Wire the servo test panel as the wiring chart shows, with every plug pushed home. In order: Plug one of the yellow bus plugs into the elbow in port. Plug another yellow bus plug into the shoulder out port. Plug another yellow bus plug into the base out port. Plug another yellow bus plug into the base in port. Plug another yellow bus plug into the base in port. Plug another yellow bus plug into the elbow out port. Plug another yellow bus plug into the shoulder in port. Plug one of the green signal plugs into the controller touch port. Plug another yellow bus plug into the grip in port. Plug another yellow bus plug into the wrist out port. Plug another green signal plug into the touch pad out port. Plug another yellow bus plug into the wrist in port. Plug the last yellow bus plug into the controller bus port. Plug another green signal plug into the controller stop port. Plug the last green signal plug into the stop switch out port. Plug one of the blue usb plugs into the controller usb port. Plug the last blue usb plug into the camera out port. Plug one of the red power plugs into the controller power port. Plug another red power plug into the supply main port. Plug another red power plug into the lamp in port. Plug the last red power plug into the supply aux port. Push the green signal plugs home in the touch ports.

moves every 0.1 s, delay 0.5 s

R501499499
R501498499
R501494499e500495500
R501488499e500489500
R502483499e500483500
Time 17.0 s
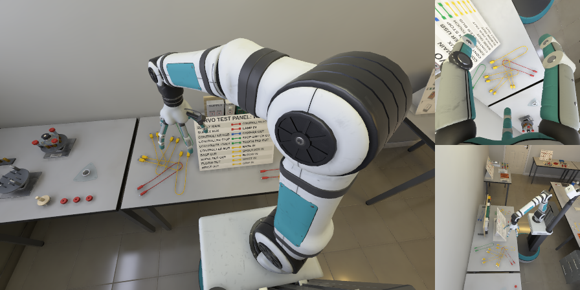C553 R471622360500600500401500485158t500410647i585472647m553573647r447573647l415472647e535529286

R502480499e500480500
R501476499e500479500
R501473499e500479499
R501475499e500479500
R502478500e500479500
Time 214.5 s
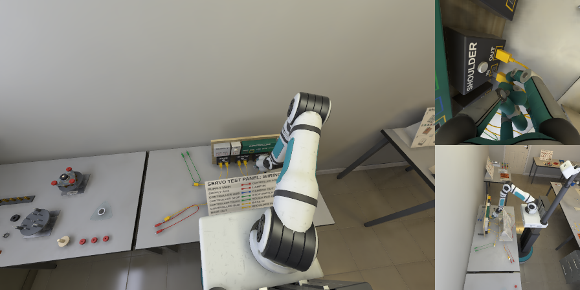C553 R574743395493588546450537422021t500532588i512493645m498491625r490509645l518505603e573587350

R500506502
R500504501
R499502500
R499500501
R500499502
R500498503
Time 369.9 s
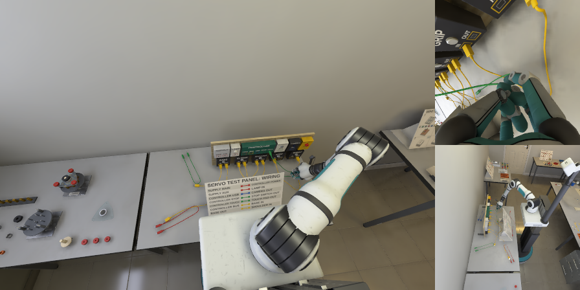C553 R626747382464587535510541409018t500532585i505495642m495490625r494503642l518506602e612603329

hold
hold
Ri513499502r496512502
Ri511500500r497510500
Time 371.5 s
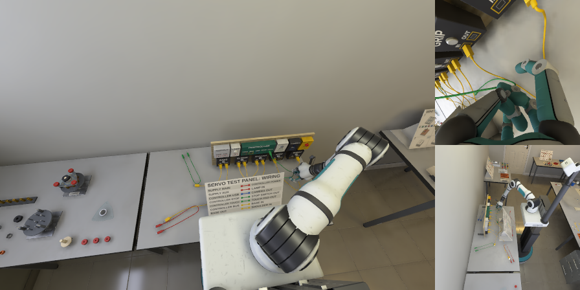C553 R626747382464587535510541409038t500533587i536489646m495490625r479530647l518506601e612603329

R509471486498496497500
R503464482497492496500
R491463483496488495500
R480467485495486496500
R478475489496486496500
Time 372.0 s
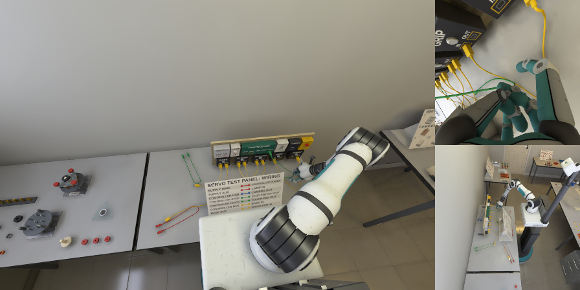C553 R627746382464587535510541409039t500532586i537488646m495490625r477531647l518506602e613602328

R482483492497488496500
R489491496498493498500
hold
R499500498
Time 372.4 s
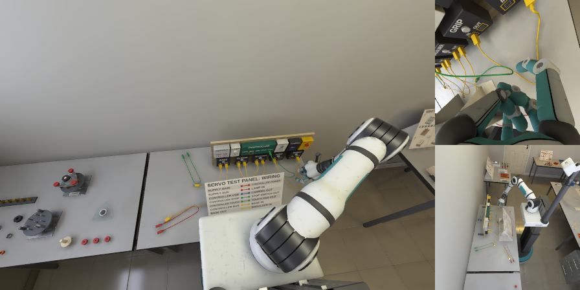C553 R628732375466590528522536410039t500533587i537488646m495490625r477531647l518506601e610588325

hold
hold
hold
Ri490503502r506492502
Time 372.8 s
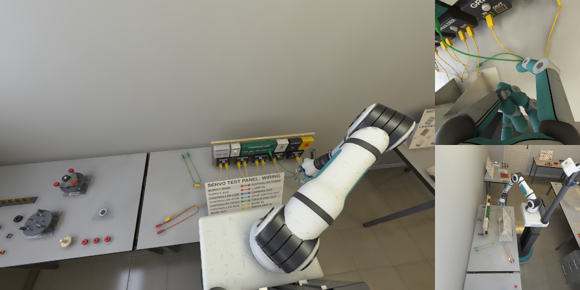C553 R621725372467593518539531413039t500532586i537488646m495490625r477531647l518506602e605578326

hold
Ri490503502r506492502
Ri488504500r508490500
Ri487504498r508489498
hold
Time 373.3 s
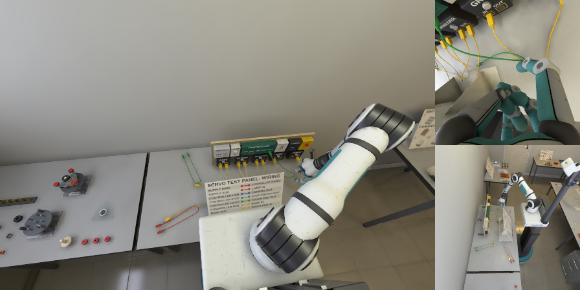C553 R621725372467593518539531413039t500533587i537488647m495490625r477531647l518506601e605578326

Rr504494498
Ri497501499
hold
hold
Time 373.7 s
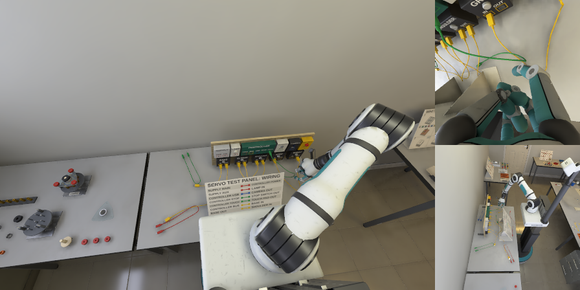C553 R621725372467593518539531413031t500532586i524492649m495490625r485521649l518506602e605578326

R497495499499507500500
R495490499498515499500
R494487499498523499500
R493486499497529499500
R493486499496533498500
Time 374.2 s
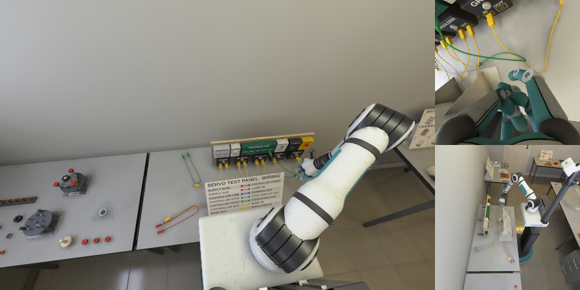C553 R621725372467593518539531413025t500533587i516495647m495490625r490513647l518506601e605578326

R492485499497535497500
R490484500497535497500
R488483500497535497500
R485483502498535497500
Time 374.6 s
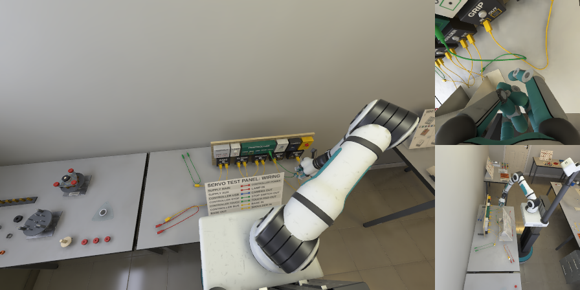C553 R619722372472593522520528406024t500532586i516495647m495490625r490513647l518506602e603573324

R482484504499535496500
R479487507499534496500
R477489509500533496500
R476493511501530495500
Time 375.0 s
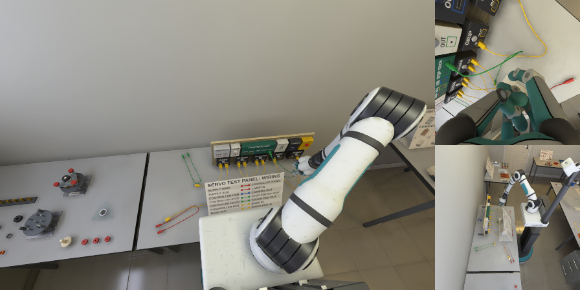C553 R617716372488595528471524407024t500533586i516495647m495490625r490513647l518506602e595563323

R475498512502528494500
R473502514503527494500
R468505515504528494500
R467512512505529493500
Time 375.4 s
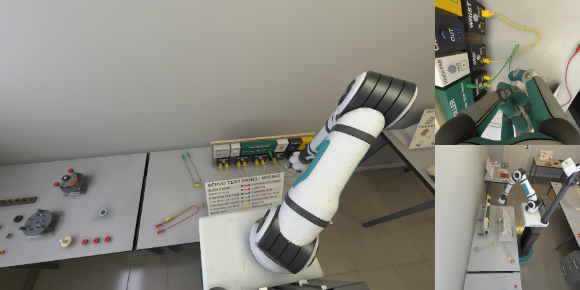C553 R610709374508596527429524434024t500532585i516495647m495490625r490513647l518506602e583555325

R468521506505529491500
R472525507507528491500
R476525514510525491500
R482531513511520493500
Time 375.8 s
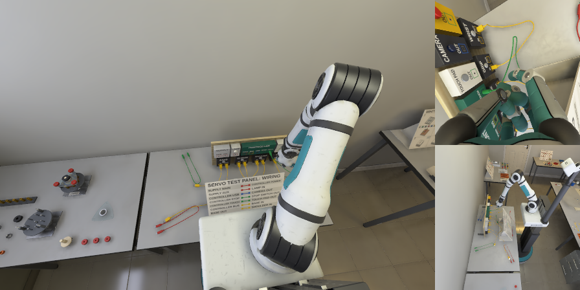C553 R600708380527594522410532471024t500533586i516495647m495490625r490513647l518506602e570555331

R488540506508513496500
R502542495505508498500
R518538484503505500500
R527535482502502501500
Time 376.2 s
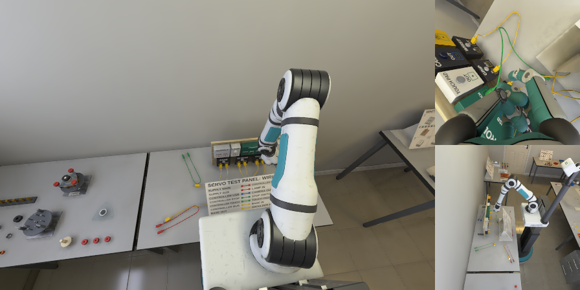C553 R587716384546588513412544515024t500532586i516495647m495490625r490513647l518506602e555564343

R526535488502499501500
R520532493
R514525496
R509515498500500501500
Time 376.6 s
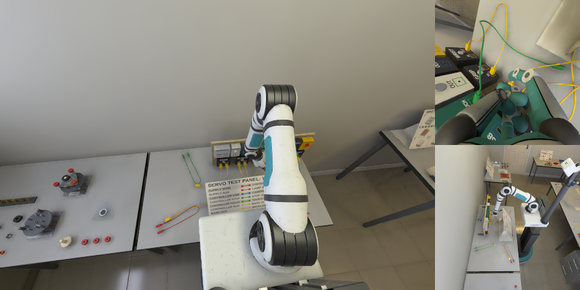C553 R583732387556582512421548539024t500533586i516495647m495490625r490513647l518506602e548582352

hold
R501500499
hold
hold
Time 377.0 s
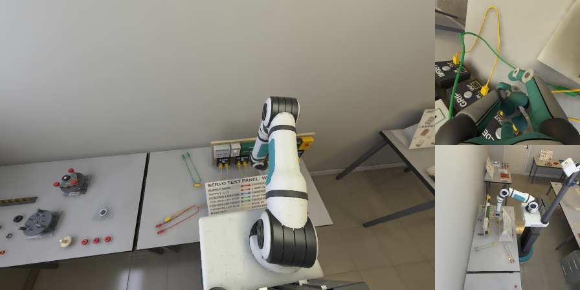C553 R593748382555582513421546541024t500532586i516495647m495490625r490513647l518506601e556595356

hold
hold
hold
R501499499
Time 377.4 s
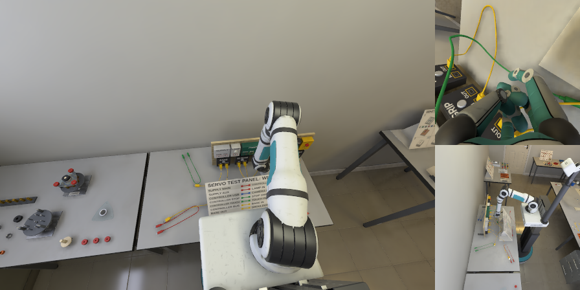C553 R595752381555583513421545541024t500533586i516495647m495490625r490513647l518506602e559599357

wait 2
R501500499
R504503500
R508506500500499500500
R513509501500498501500
R516511501
R514513501500498501500
R511512501
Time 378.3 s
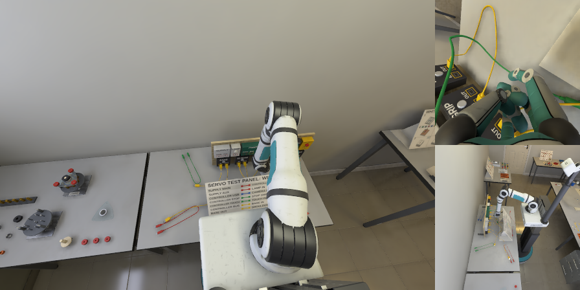C553 R596752381555583513421545541024t500533586i516495647m495490625r490513647l518506602e559599357

R507509501
R505507500501499500500
R503504500
R502502499
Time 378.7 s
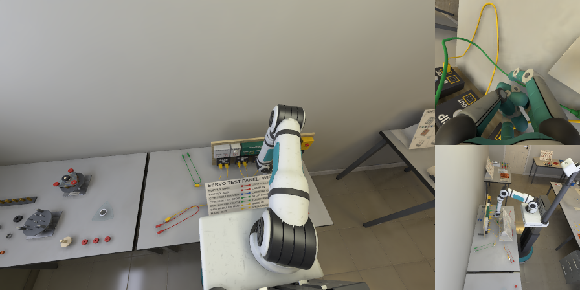C553 R601757382553583514420545540024t500533587i516495647m495490625r490513647l518506601e564603357

R501500499500500501500
hold
hold
hold
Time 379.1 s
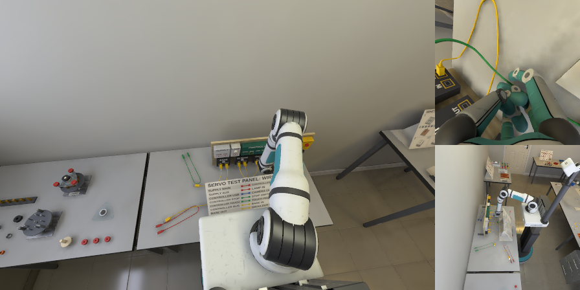C553 R604761383553584515419544538024t500532586i516495647m495490625r490513647l518506602e567608357

hold
Ri483506491r511486491
Ri481506489r512484489
Ri482506489r511485489
Ri486506490r509488490
hold
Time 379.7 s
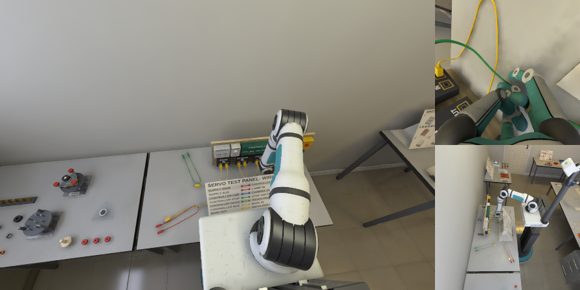C553 R604761383552584515419544538024t500532586i516495647m495490625r490513647l518506601e568608356

hold
hold
hold
hold
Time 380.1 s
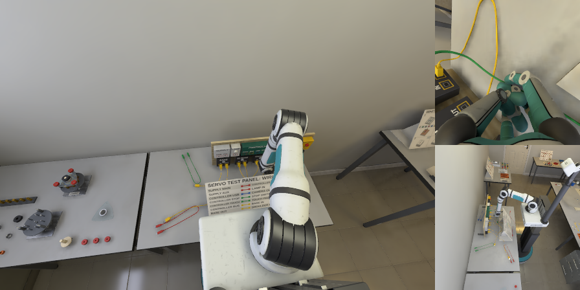C553 R604761383552584515419544538019t500533586i506495643m495490625r494505643l518506602e568608356

R503496499
R506491499
R510485498500499499500
R513480497
R514476498500499500500
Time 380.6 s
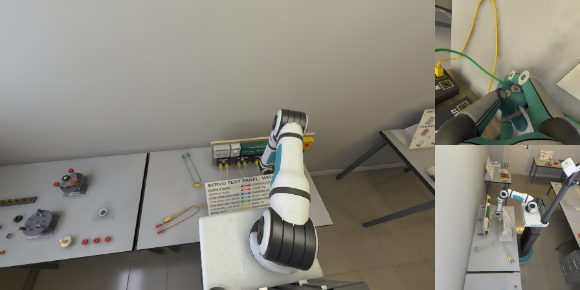C553 R604761383552584515419544538018t500532586i506495643m495490625r494504643l518506601e568608356

R514474499500499500500
R513472499500499500500
R511471499
R510471500500499500500
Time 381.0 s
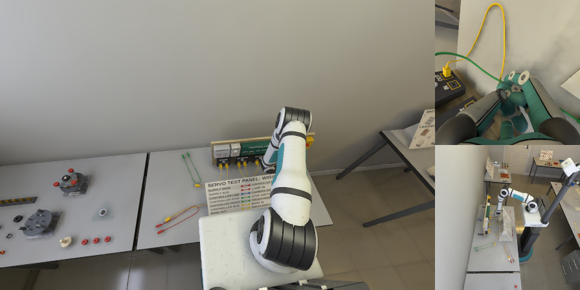C553 R608757382553584515419544537019t500533586i506495643m495490625r494504643l518506602e570605356

R510471500499499501500
R510471500499499501500
R511471500500498501500
R510472498500497501500
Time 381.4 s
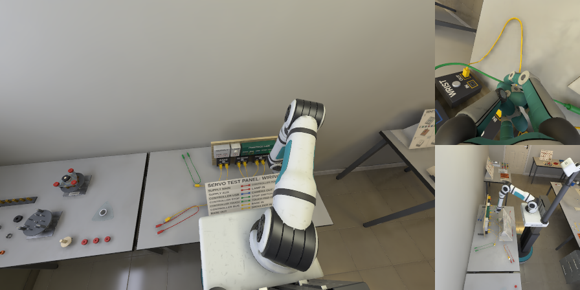C553 R613745382552584516418544536019t500533587i506495643m495490625r494504643l518506601e574594352

R511472497500497501500
R512472495499496501500
R512473493499495501500
R510477494499496501500
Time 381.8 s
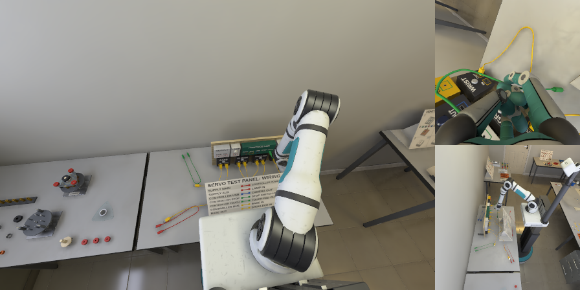C553 R617733383551584517417543534018t500532586i506495643m495490625r494504643l518506602e576583348

R508482494499496501500
R505488496500497501500
R503492497
R501496498
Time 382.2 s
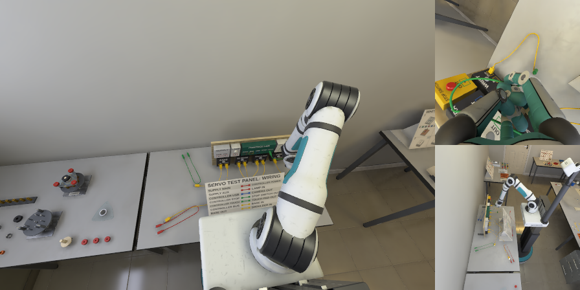C553 R623721382548585519414542529019t500533586i506495643m495490625r494504643l518506601e578572341

hold
hold
R500499499
hold
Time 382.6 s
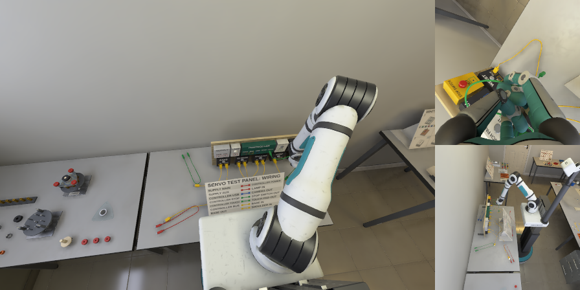C553 R625714380546586521412541524018t500532585i506495643m495490625r494504643l518506602e580565335

hold
hold
hold
hold
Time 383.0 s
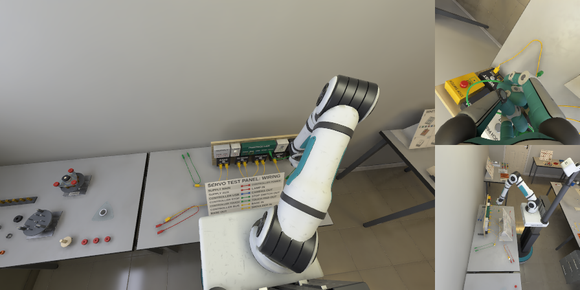C553 R626714380546586521412541524019t500533586i506495643m495490625r494504643l518506602e580564335

hold
hold
hold
R502499491499500501500
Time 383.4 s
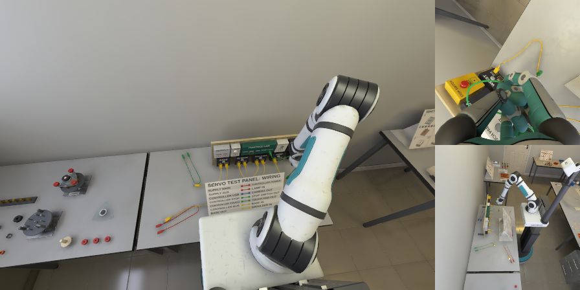C553 R626714380546586521412541524018t500532585i506495643m495490625r494504643l518506602e580564335

R505498483497499502500
R507498478495494505500
R507498477493487507500
R505498479492480508500
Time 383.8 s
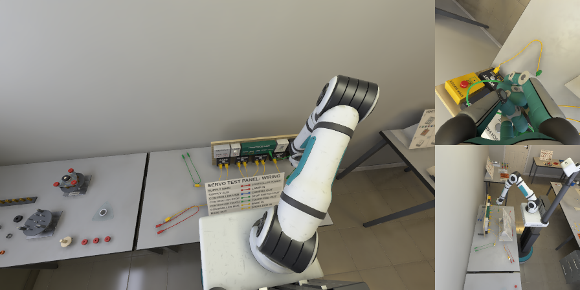C553 R626714380546586521412541524019t500533586i506495643m495490625r494504643l518506602e580564335

R502499481492475508500
R501500483494473508500
R499500485496472507500
R497501486497470506500
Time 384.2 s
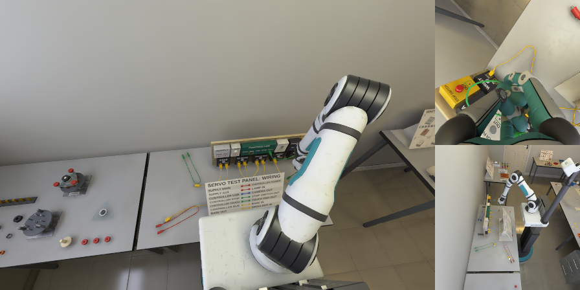C553 R628713373540590519409538516018t500532586i506495643m495490625r494504642l518506601e583562331

R495501486498468506500
R494501488500467506500
R494501490502466505500
R494502491503466505500
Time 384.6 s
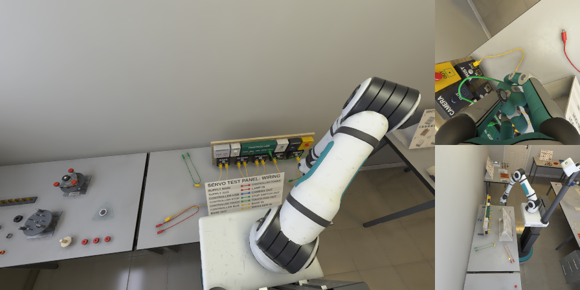C553 R628713366522595521406527477019t500533586i506495643m495490625r493504642l518506602e589559324

R493502492504465504500r511491491
R493501494506465503500
R493501495508465503500
R494502495510465503500
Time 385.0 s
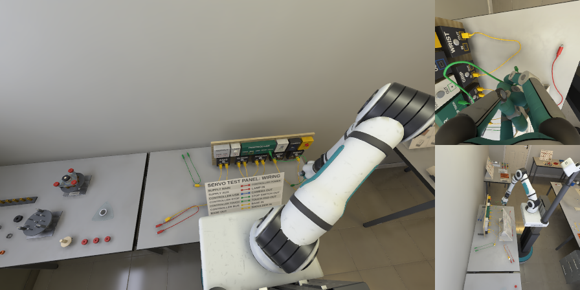C553 R626714361502597525426518435019t500533587i506495643m495490625r493503642l518506601e595559319

R494502495510466503500
R495501496510470502500
R496500497509476501500
R496500497505486501500
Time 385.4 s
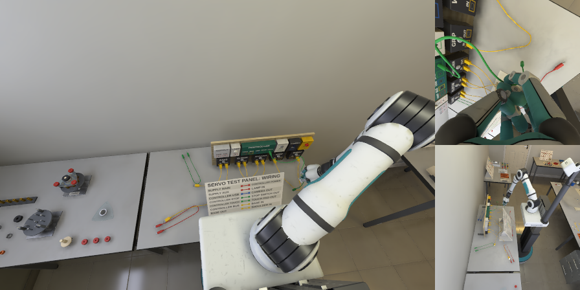C553 R622715358483595528468521408018t500532586i506495643m495490625r493503642l518506602e601562316

hold
hold
hold
hold
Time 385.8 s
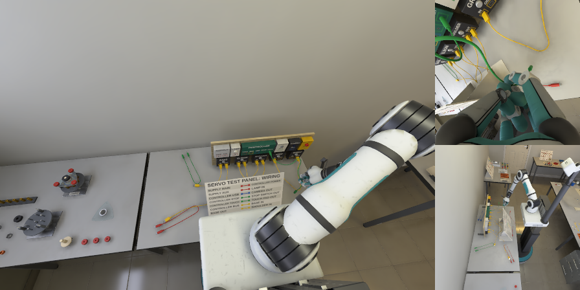C553 R620716357466589529513535407019t500533586i506495643m495490625r493503642l518506601e606567314

hold
hold
hold
R498499500
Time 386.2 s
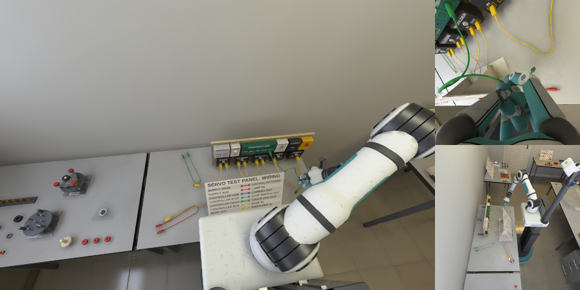C553 R619716356463588529520538409018t500532585i506495643m495490625r493503642l518506602e607568314

hold
hold
hold
R504500496501499500500
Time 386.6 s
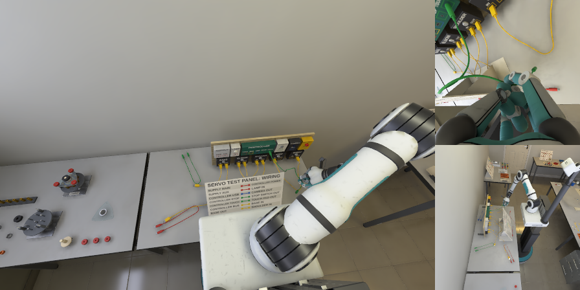C553 R619716356463588529520538409019t500533586i506495643m495490625r493503642l518506601e607568314

R510500492
R517502489500498500500
R520504488500497500500
R517508490500497500500
R511511493500497499500
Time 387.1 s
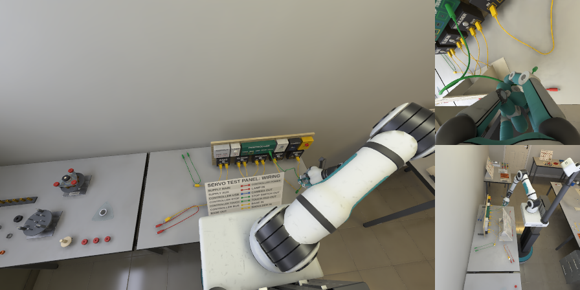C553 R619716357463588529519538409018t500532585i506495643m495490625r493503642l518506602e607568314

R503515498500497499500
R497519501
R493524504500498500500
R491526506
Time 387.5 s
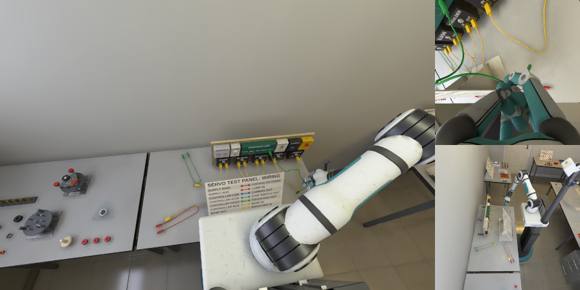C553 R625717353462588528522538410019t500533586i506495643m495490625r493503642l518506602e611571311

R490524507500498499500
R489521507
R486519508501499500500
R484518509501498500500
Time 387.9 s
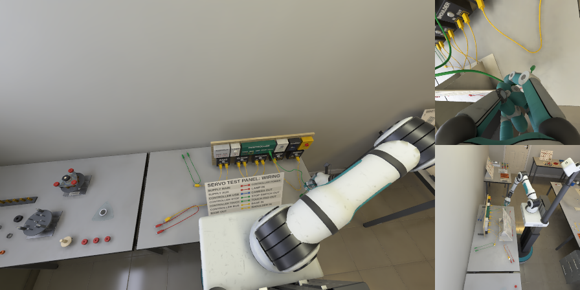C553 R628724352461588527526538411018t500532586i506495643m495490625r493503642l518506602e614577312

R484518510
R484518510500499500500
R485518509
R485518509
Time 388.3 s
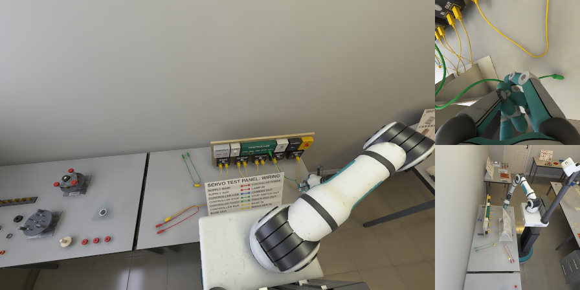C553 R624735355461588525528538412019t500533586i506495643m495490625r493503642l518506602e616586317

R486519508
R487520507
R490517506
R492513504
